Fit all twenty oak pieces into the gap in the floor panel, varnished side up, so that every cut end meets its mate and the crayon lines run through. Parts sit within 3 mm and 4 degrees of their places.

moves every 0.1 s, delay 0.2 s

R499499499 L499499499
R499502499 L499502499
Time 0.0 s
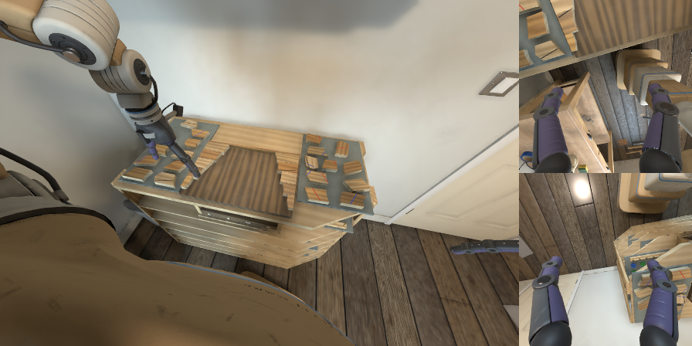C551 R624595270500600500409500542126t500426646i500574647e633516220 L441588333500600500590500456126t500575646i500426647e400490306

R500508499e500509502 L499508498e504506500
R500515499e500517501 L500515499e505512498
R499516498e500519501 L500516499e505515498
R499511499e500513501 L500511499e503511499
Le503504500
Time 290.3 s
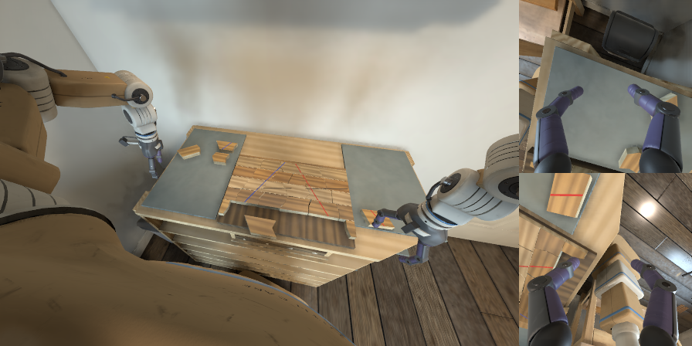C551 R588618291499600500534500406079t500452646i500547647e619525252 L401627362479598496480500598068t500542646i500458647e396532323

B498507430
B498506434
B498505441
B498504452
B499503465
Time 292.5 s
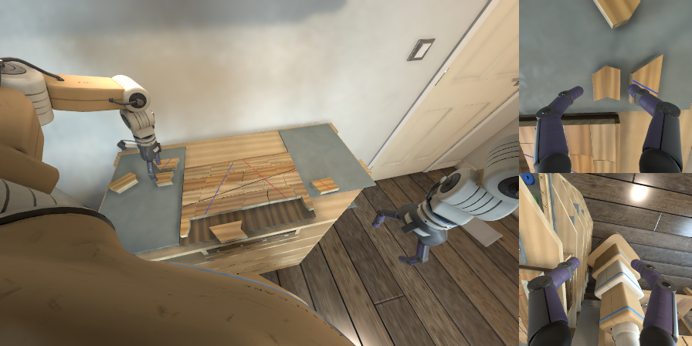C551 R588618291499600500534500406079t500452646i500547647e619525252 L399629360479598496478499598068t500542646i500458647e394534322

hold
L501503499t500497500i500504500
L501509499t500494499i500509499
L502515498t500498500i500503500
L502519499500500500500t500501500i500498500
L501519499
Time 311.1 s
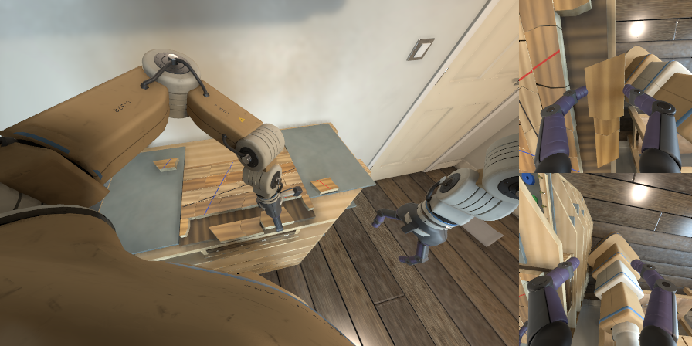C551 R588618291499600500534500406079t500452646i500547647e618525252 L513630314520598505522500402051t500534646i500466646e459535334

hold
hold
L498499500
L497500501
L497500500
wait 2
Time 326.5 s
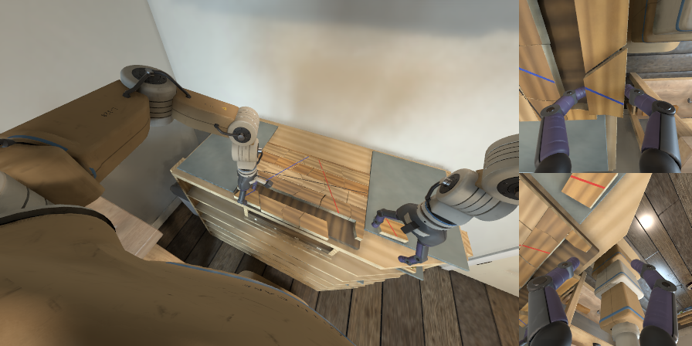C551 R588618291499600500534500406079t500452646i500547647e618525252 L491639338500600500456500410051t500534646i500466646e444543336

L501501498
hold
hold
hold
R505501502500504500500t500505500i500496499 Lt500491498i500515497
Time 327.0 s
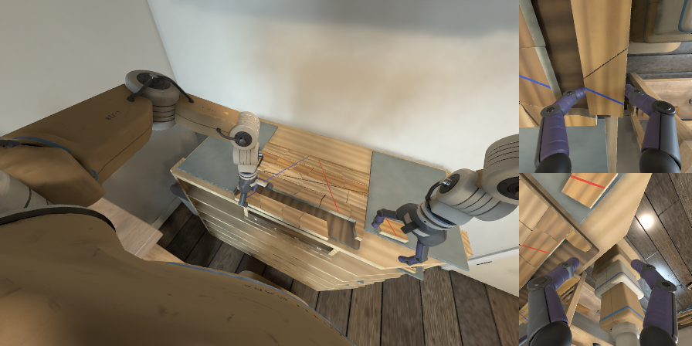C551 R588618291499600500534500406079t500452646i500547647e618525252 L491641338500600500456500410051t500534646i500466646e445544336

R511503507500510500500 Lt500499500i500501500
R522506514500519500500i500496500 L500495499t500502500i500498500
R532509520500526499500t500502500i500495500 L499491499500501500500t500504500i500496500
R539512526500532499500t500507500i500488499 L499486499500504500500t500508500i500493500
R540514529501534499500t500503500i500496500 L500481499500508500500
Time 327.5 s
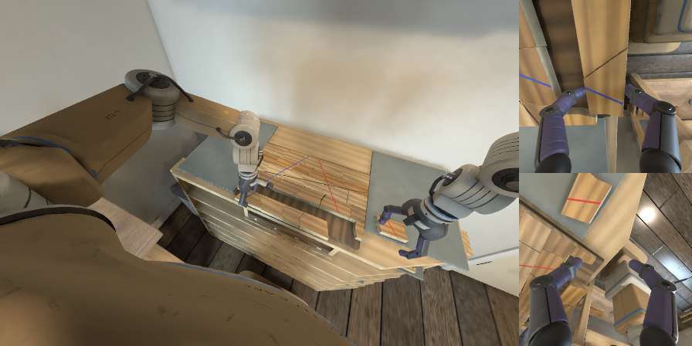C551 R595621296499600500514500401071t500457646i500544646e618527252 L492640338500600500456500410055t500536646i500464646e445544336

R534513525501530499500t500499500i500502500 L499479498500515500500i500496500
R524510517501522499500 L498480498500523500500t500501500e500483501
R514507509501513499500 L498484497500531500500e501484501
R506505503501506499500 L499488497500536500500e502486500
R502503500 L499490498500539501500
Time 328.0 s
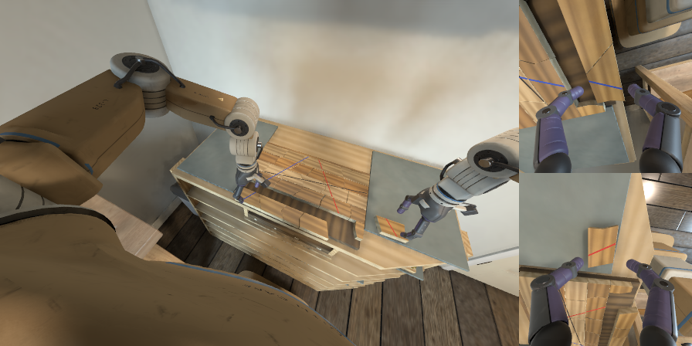C551 R613628309499600499464499407066t500458646i500541646e613535258 L491631337501600501432501427068t500543646i500458646e443537336

R500501500 L500490498500540501500
L499490498500539500500
L499490498500540500500
L499490498500540501500
R499499498 L500490498500540501500e506486498
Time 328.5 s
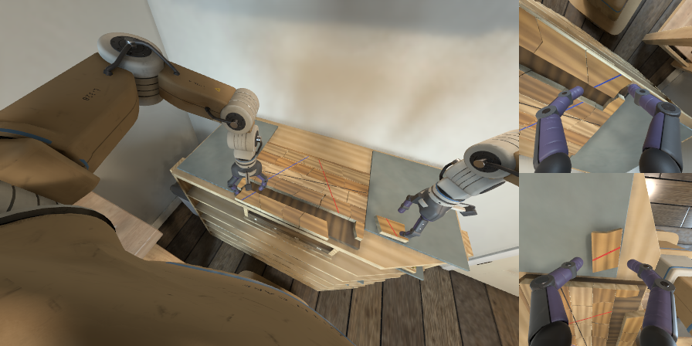C551 R614629310500600500461500408067t500458646i500541646e612537259 L491626336501600501400501492068t500543646i500458646e443530336

L500490498500540500500
L500489498500540500500
L500490498500540500500
L499490498500540501500
L499491499500535501500
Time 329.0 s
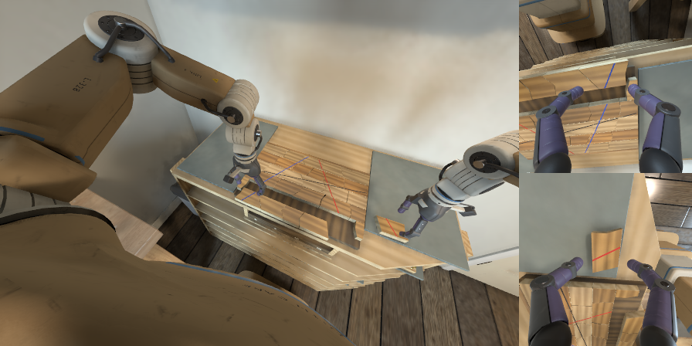C551 R614630310500600500461500408067t500458646i500541646e612537259 L491621336500600500421500562068t500543646i500458646e444524336

L500492498500528500500
L500494499500520500500
L499496499500513500500e504493498
Le503496499
L499498499
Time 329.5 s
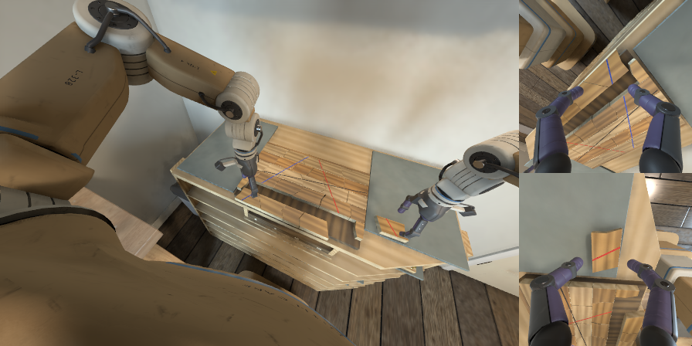C551 R614630310500600500461500408067t500458646i500541646e612537259 L491618335500600500464500593068t500543646i500458646e444520335

L499499499500500500500
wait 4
R498498498
hold
R498498498
R499498498
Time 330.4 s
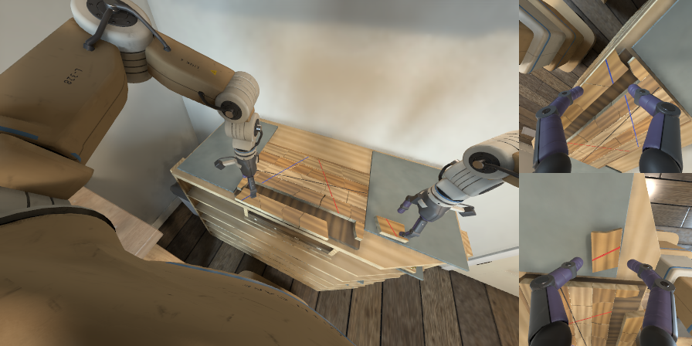C551 R614630310500600500461500408067t500458646i500541646e612537259 L491618335500600500467500594068t500543646i500458646e444519335

hold
hold
R499504498
R499510498
R498516498
R498519499
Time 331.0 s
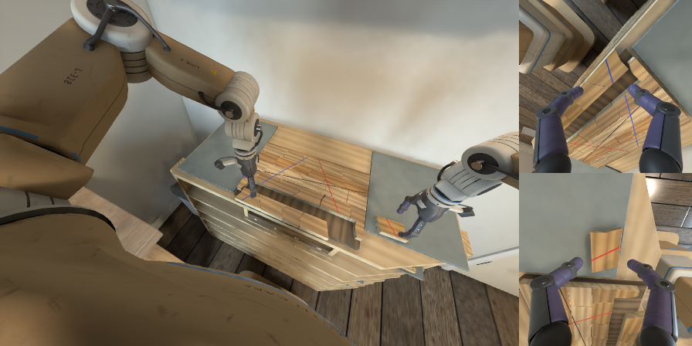C551 R614631309500600500461500408067t500458646i500541646e612537259 L491618335500600500467500594068t500543646i500458646e444519335

R499520498
R499517498
R499513499
R499508499
R499503498
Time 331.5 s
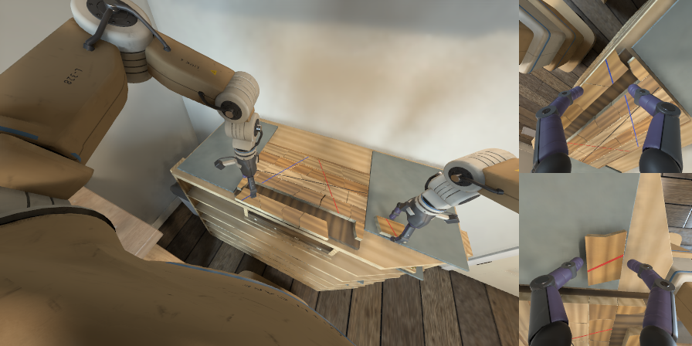C551 R613642309500600499461500408068t500457646i500541646e609544261 L491618335500600500467500594068t500543646i500458646e444519334

hold
hold
hold
Rt500512500i500488500
hold
R499498498t500512500i500488500
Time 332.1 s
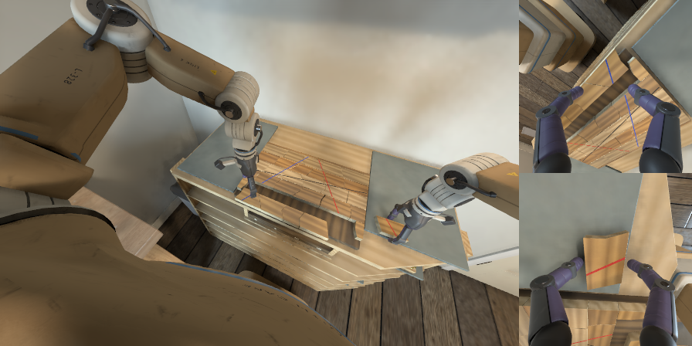C551 R613643309500600500461500408068t500457646i500541646e608546261 L491618335500600500467500594068t500543646i500458646e444519334

Rt500501499i500495499
R499498498t500508498i500485497
Rt500515496i500475493
Rt500517496
Rt500520496i500474493
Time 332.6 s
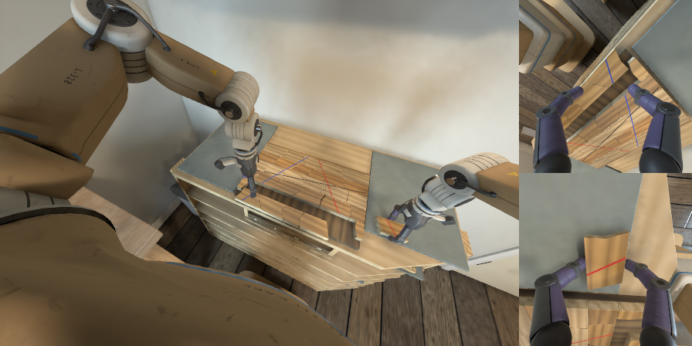C551 R613643309500600500461500408052t500465646i500533646e608546261 L491618335500600500467500594068t500543646i500458646e444519334

R499496498i500474493
R499492498
R497488497
R493483497
R485480496
R475480494499501500500
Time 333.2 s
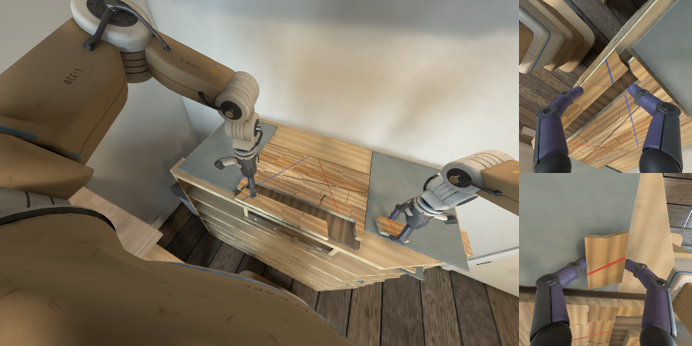C551 R613641309500600500461500408051t500466646i500534646e609544260 L491618335500600500467500594068t500543646i500458646e444519334

R465483493
R454487491500501501500
R449490489500502501500
R445490488e487494511
R447491490499501500500e480490515
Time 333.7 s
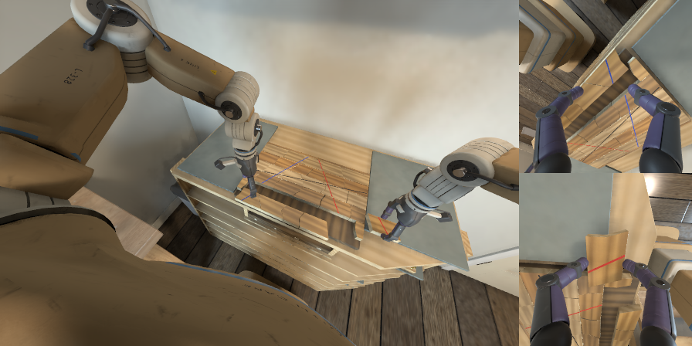C551 R598632307500600500460500408051t500466646i500534646e611539259 L491618335500600500467500594068t500543646i500458646e444519334

R452493491499501500500e479494514
R462495493e482498513
R472498493500501501500e487499510
R481500495e490499506
R491502497e493497505
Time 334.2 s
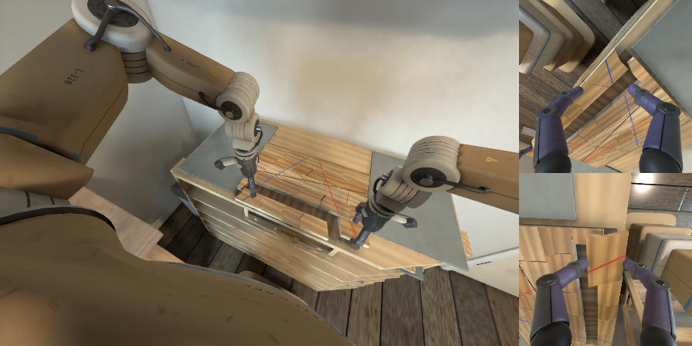C551 R572629302501600500458500409051t500466646i500534646e604536265 L491618336500600500467500594068t500543646i500458646e445519335

R497502498
R499501499
hold
hold
hold
